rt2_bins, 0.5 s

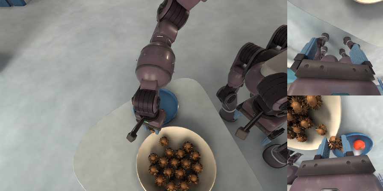R 704 -125 503, -1 0 -100, 57 -82 -1, 36. L 453 78 584, 0 0 -100, 0 -100 0, 94. Camera 804 179 1113, -18 -59 -78, -88 46 -15

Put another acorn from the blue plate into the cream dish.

0 143 165 91 128 129 112 181 128 128 128 128 128 128 0
